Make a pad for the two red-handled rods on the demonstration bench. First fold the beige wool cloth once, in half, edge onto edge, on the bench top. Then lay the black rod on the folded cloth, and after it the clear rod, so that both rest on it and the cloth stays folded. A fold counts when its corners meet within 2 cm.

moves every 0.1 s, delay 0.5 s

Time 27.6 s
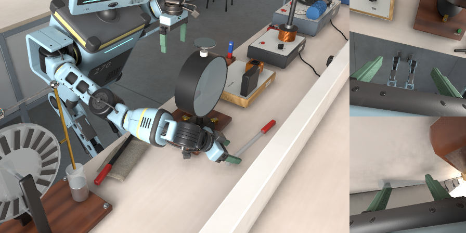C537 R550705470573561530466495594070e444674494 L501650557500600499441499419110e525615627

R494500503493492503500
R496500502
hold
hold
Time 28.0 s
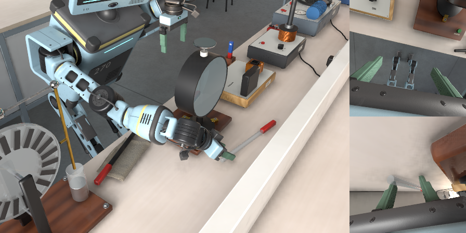C537 R546705471565568532453503588044e444671494 L501650557500600499441499419110e525615627

R500501500500500500485
hold
hold
hold
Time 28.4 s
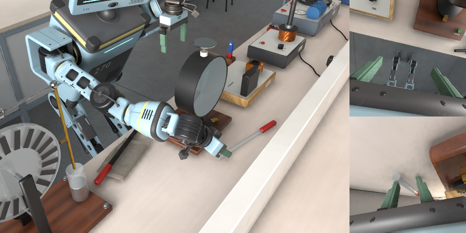C537 R544705472560573533446507584037e445669494 L501650557500600499441499419110e525615627

R500500500500500500478
hold
hold
hold
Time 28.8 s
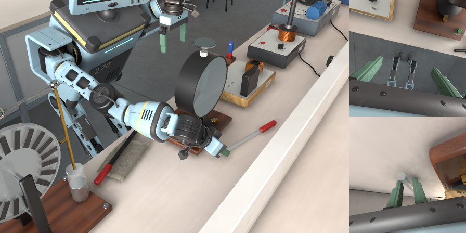C537 R544705472560573533446507584022e445670494 L500650557500600499441499419110e525615627

R499500499
R491499493
R481498486500499500500e481503482
R473498480500498500500
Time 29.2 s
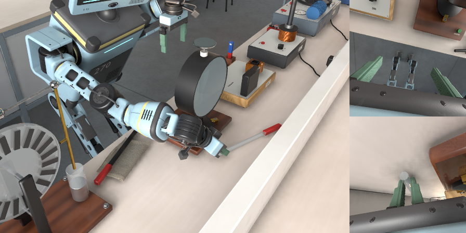C537 R544705471560573533446507584013e445670494 L501650557500600499441499419110e525615627

R470498478500497500500
R469499478500497500500
R470499478500497500500
R469500478501497500500
R469500478501497500500
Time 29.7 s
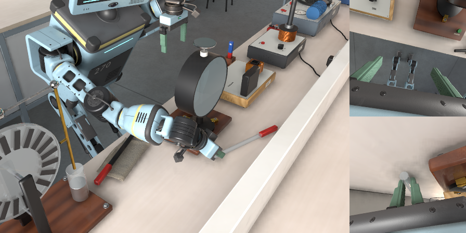C537 R538705467560573533445507583013e441671490 L501650557500600499441499419110e525615627

R469500477500497499500
R470500478500497499500
R473499481500497500500
R479499485500498500500
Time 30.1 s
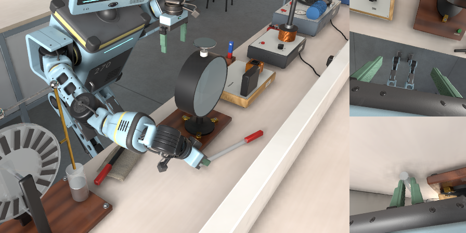C537 R525705458558574536441507580013e431672483 L501650557500600499441499419110e525615627

R488499491
R496500497
hold
hold
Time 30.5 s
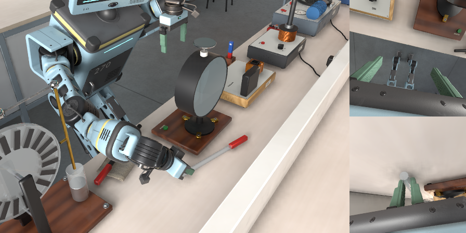C537 R512705448556573539437507578013e424672479 L501650557500600499441499419110e525615627

R500500500
R500501500500500500517
hold
hold
hold
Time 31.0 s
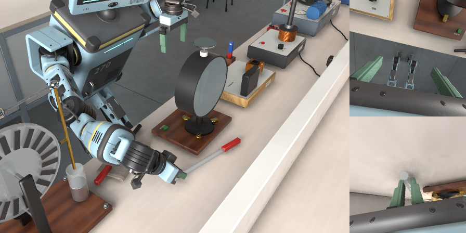C537 R507705445556573539436507577013e422672478 L501650557500600499441499419110e525615627

R501501501500500500506
R503500502498500503500
R506499505495500506500
R509499508492501509500
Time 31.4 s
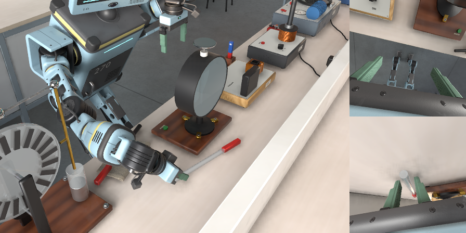C537 R507705445556573539436507577030e422672478 L501650557500600499441499419110e525615627

R512500510490502511500
R513500510489502513500
R513501511488501513500
R513501511488501513500
